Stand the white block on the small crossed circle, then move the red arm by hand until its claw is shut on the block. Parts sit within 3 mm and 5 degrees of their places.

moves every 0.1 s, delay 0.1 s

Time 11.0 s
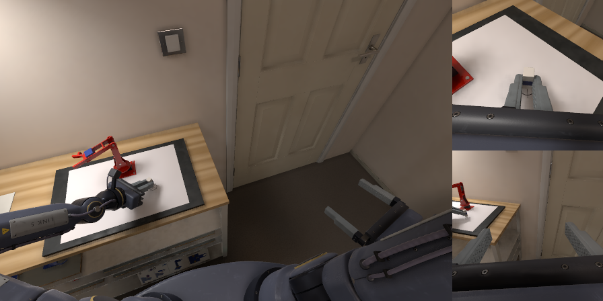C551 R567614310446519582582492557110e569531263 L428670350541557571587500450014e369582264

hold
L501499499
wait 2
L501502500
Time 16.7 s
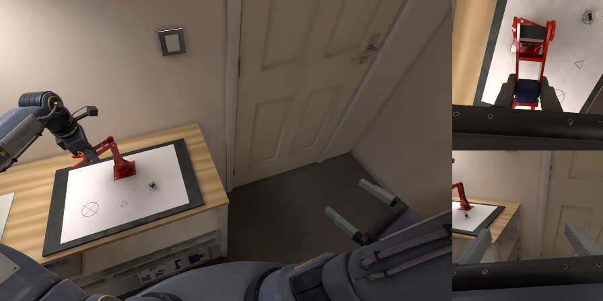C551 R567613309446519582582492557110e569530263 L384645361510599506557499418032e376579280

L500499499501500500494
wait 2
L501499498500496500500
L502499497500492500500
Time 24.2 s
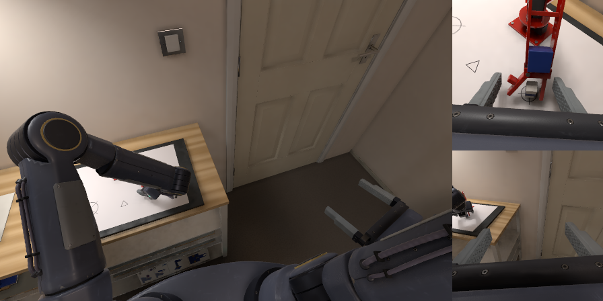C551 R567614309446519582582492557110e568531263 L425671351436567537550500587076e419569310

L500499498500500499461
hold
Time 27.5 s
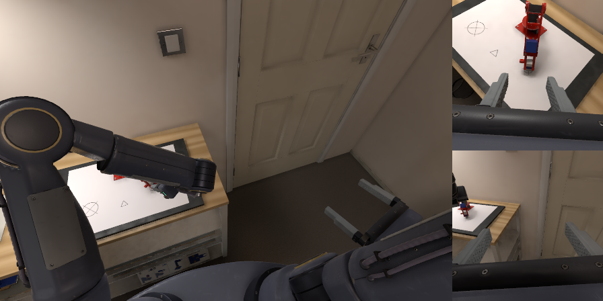C551 R567614310446519582582492557110e568531263 L445646339436568537549500587057e427554301

done
